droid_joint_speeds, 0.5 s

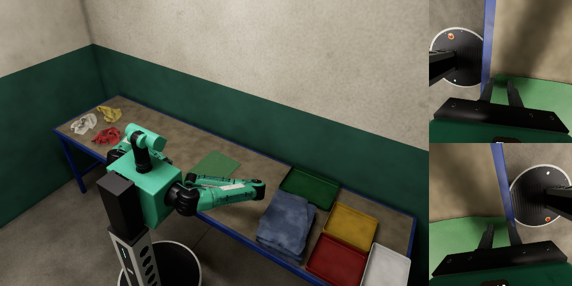R joints 74 32 -104 142 60 -90 25, 297 -97 28, 7 -1 -100, -100 4 -7, 31. L joints 69 37 -98 142 59 -92 14, 308 115 29, 6 0 -100, 100 -4 6, 30. Torso joints 604. Base. Camera -616 -877 1470, 64 44 -63, 57 -82 0

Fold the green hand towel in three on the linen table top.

[-0.05, -0.02, -0.04, -0.03, -0.07, 0.01, 0.01, 0.72, -0.04, 0.01, -0.04, -0.01, -0.08, 0.02, -0.01, 0.72, 0.000, 0.000, 0.000, 0.000]
